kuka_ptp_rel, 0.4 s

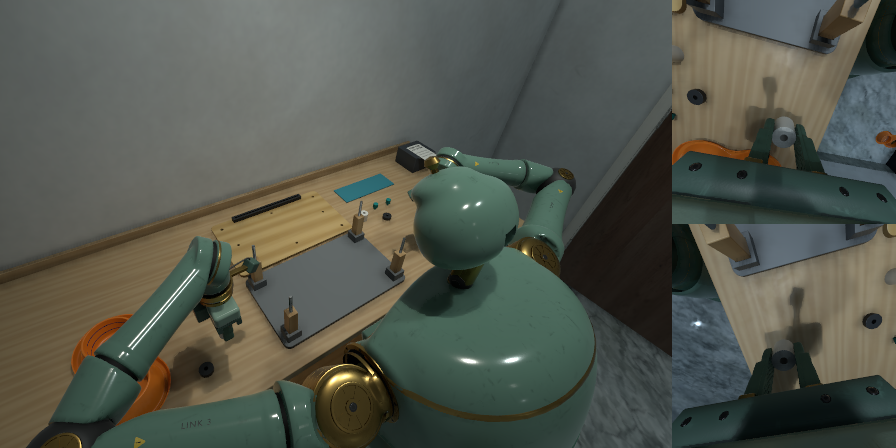R joints 127 74 -101 130 -117 116 -73, 401 -313 118, -1 0 -100, 100 0 -1, 27. L joints 131 73 -106 130 -115 113 -71, 402 310 118, -1 0 -100, -100 0 1, 27. Torso joints 206. Base. Camera -14 386 772, 57 -48 -67, -58 -81 8

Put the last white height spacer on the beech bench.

R: PTP_REL {A1 -8.14, A2 0.18, A3 -6.96, A4 0.94, A5 -4.64, A6 -13.75, A7 7.24}
R: GRIP(16.8)
L: PTP_REL {A1 -9.02, A2 0.23, A3 -5.69, A4 1.16, A5 -5.26, A6 -12.83, A7 7.05}
L: GRIP(0.0)
